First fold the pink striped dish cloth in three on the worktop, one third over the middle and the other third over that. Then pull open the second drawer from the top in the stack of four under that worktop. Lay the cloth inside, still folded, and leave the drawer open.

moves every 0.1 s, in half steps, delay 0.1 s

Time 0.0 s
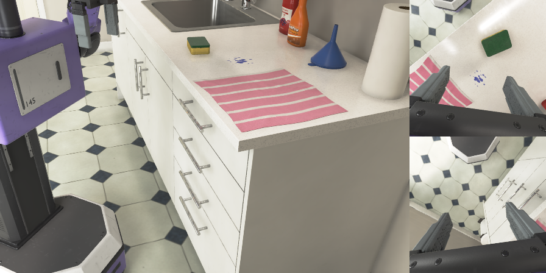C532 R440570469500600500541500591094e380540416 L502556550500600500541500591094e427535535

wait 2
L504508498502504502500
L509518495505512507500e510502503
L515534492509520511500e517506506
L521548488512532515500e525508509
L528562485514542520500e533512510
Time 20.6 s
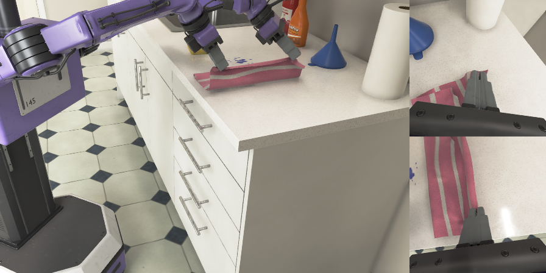C532 R514591487550584520536500407002e415565437 L568590507571568483478500403002e467569568

R465530585 L467532587e477520602
R465544579e498494518 L469546581
R468552571 L470552575
R471556561 L473556564
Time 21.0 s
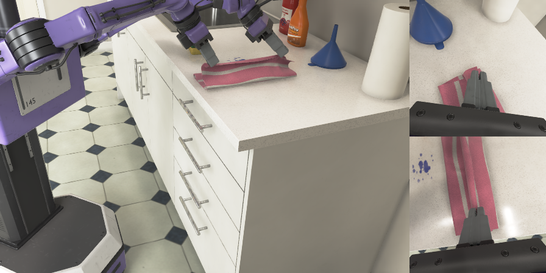C532 R509596501550585519536500407002e415564442 L562596522571568483478500403002e462571588

R477554550500500500532 L479554550500500500532
R484538533 L486540533
hold
L497508506
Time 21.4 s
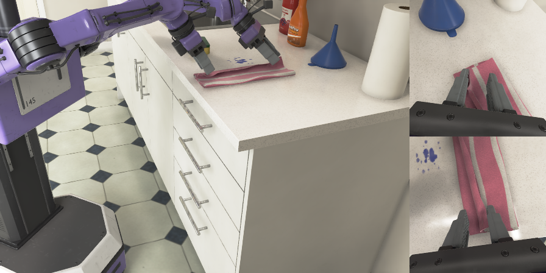C532 R506603508550585519536500407034e415565442 L559603528571568483478500403034e460575595

hold
hold
hold
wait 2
R487472505506504501504 L495470510502498502504
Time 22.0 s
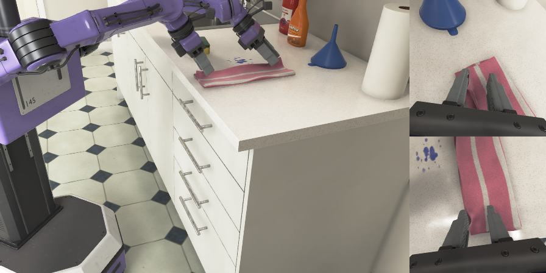C532 R506603508550585519536500407034e415565443 L559603528571568483478500403034e460575595

R473448505512510499500 L492442517502496504508
R455442487522518500500 L493426523503494510500
R437458465528522499500 L498430522504492517504
R428482440534526502500 L506450519505488525500
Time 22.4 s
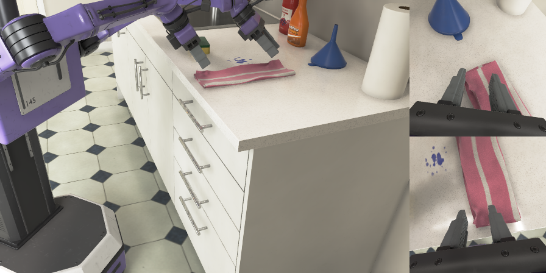C532 R500596507551583523529508405038e412561436 L558594532569571486480500402046e459571593

R423498425538528502500 L517470514507484533504e524474426
R422508421542530504500 L523484512506480539500
R426518424544530507500 L523492511504480539500
R437530433543528509500 L515494506503484528500
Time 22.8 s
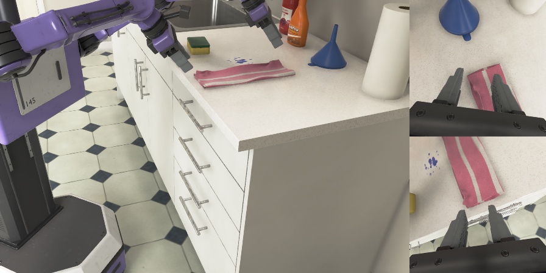C532 R488596496555577531514529405038e404560414 L562590534555584494489500401050e463567580

R450546440543526511500
R469564454543524513500
R482580466541524512500
R496592477541522514500
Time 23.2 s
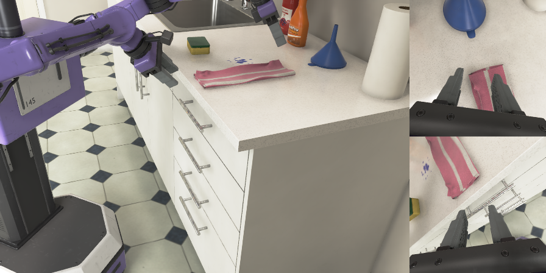C532 R482603488556572540500548412038e399566402 L562589534549587497493500400050e465567574

R502600482541522514500
R506604485542520517500
R508604485542520519500e495576467
R508604485542520521500e495580471
